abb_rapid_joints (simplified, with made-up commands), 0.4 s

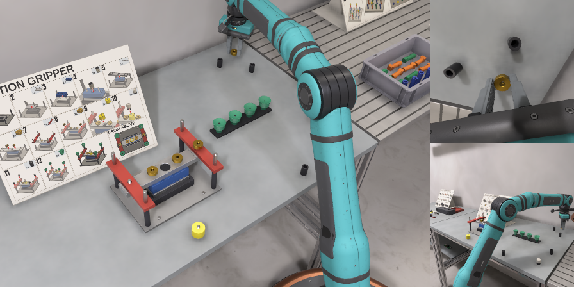R joints 17 28 69 0 83 43, 898 -251 41, 0 0 -100, 86 51 0, 26. Base. Camera -172 697 1031, 54 -45 -72, -60 -80 4
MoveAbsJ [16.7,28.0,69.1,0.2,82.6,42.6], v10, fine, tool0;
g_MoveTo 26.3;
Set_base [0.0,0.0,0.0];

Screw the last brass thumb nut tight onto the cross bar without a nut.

MoveAbsJ [12.5,21.4,75.3,0.1,83.2,29.6], v300, fine, tool0;
g_MoveTo 14.7;
